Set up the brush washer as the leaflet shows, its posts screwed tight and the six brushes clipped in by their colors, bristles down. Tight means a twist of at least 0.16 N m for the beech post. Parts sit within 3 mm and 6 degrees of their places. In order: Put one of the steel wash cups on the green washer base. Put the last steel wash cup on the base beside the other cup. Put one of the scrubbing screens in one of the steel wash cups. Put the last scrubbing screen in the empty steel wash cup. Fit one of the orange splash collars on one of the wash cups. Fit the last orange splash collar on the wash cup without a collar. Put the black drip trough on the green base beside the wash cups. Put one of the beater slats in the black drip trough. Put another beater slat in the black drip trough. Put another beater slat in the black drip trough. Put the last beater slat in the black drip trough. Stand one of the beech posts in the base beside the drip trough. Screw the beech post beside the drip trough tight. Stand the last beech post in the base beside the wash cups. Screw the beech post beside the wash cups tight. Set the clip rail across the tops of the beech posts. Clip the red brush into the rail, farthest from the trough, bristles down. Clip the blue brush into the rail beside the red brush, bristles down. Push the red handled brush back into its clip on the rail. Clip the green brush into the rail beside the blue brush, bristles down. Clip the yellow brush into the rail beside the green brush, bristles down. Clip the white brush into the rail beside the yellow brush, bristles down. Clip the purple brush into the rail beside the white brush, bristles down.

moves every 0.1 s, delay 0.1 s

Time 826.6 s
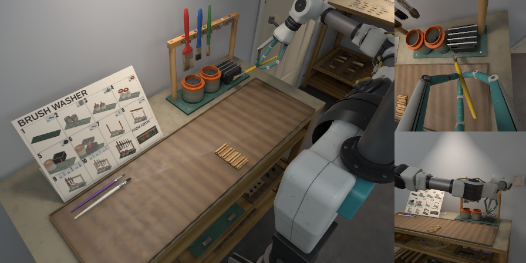C546 R570677519464593503590534526009t500490699i512506699m492505699e647616442

R495496491496513483500i494498498m504499499
R494500489496515486500
R492505488497518489500
R492508487497519491500m503499499
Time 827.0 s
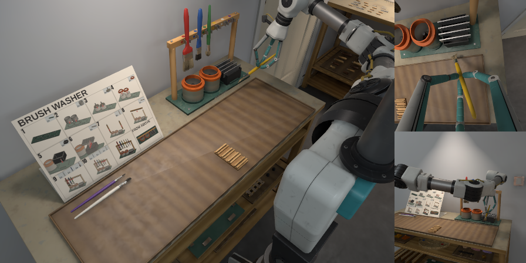C546 R569676517483598502598517513008t500491699i512506699m492505699e640618446

R490509487498520494500
R489509488498520495500
R489508489498520497500
R488507490498519498500
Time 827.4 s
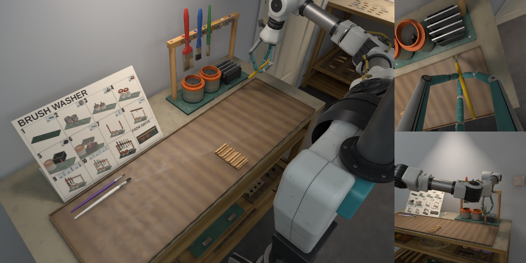C546 R567679514492600502599509491008t500491699i511507699m492505699e637620447

R489505491499517499500
R490504492499515499500m504499499
R491503493500512499500
R493502494500509500500
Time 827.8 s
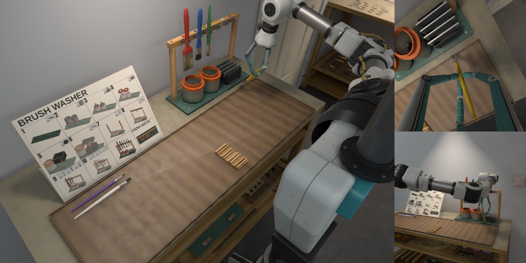C546 R563682511494600502596506472008t500491699i511507699m492505699e634622448

R495501495m504499498
hold
hold
hold
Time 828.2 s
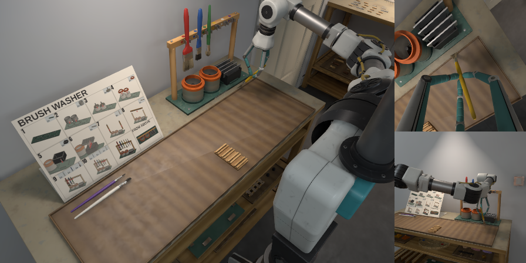C546 R561683510494600502593506464009t500491699i511507699m492505698e634623448

R500494499
R500490500501500500500
R498485502501501501500
R496482504502501501500
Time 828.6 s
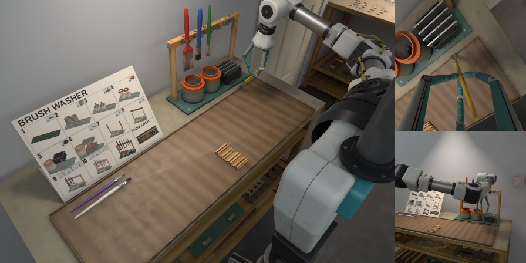C546 R561682510494600503593506464008t500491699i511507699m492505698e634623448

R492482508502501502500
R489483512503501501500
R487485515503501502500
R485487516504501502500
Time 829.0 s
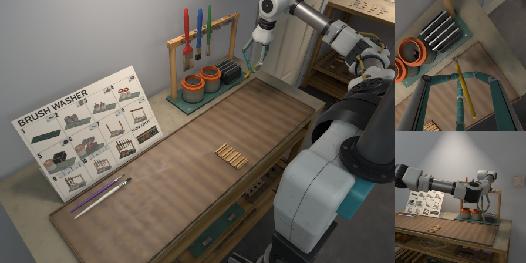C546 R559677513493600505593509463008t500491699i511507699m492505698e632622449

R484489517504501503500
R484491518505501503500
R483492518504500503500
R483493518504500503500
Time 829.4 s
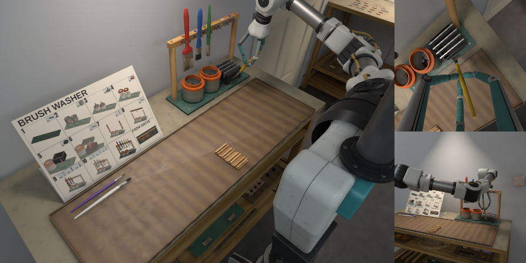C546 R554674519490599508592512463008t500491699i511507699m492505698e626622451

R483492518504500503500m504500499
R483492517504500503500
R484492516504500503500
R485494514504500503500
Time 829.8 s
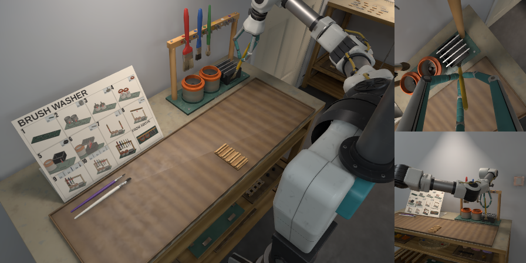C546 R548672525487598512591517463008t500491699i511507699m492505698e621623453

R487495512
R489497509503500502500
R492497508
R494497506
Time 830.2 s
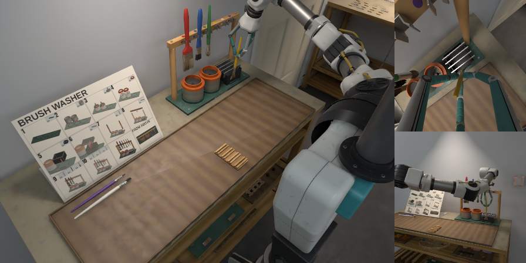C546 R544671530484598515591520464008t500491699i511507699m492505698e616623454

R497497503501500501500
R498498500m503499499
hold
hold
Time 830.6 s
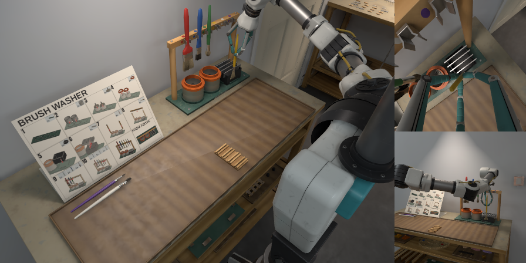C546 R542670532483597516591522464008t500491699i511507699m492505698e615622455

R501494497i494497498m504498499
R501490496t500503499i493496497m505498498
R501484494t500504499i492496497
R501479494
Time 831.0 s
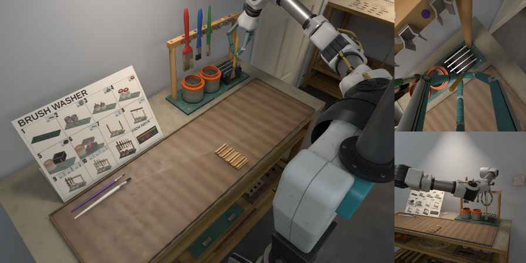C546 R542669532483597517591522464008t500491699i511506699m492505698e615622455

R499473494m505498499
R498468495
R495464494499500500500
R493462493
